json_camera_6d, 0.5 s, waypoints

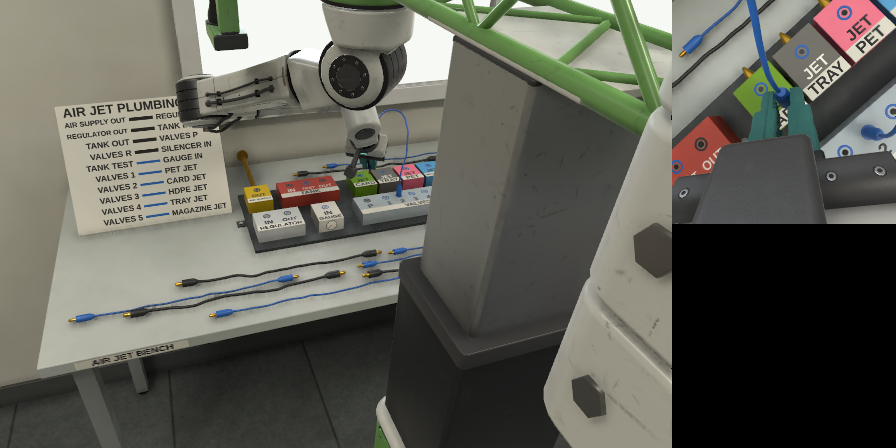R 87 -158 1357, 14 30 94, 96 17 -20, 12. Base. Camera 755, 2 -82 -57
{"arm": {"position": [0.087, -0.158, 1.357], "rotation": [0.219, -0.939, 0.264, 0.965, 0.168, -0.201], "gripper": 0.012}, "base": [0.000, 0.000, 0.000]}

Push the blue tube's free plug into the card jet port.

{"arm": {"position": [0.064, -0.158, 1.391], "rotation": [0.157, -0.981, 0.115, 0.978, 0.138, -0.157], "gripper": 0.000}, "base": [0.000, 0.000, 0.000]}
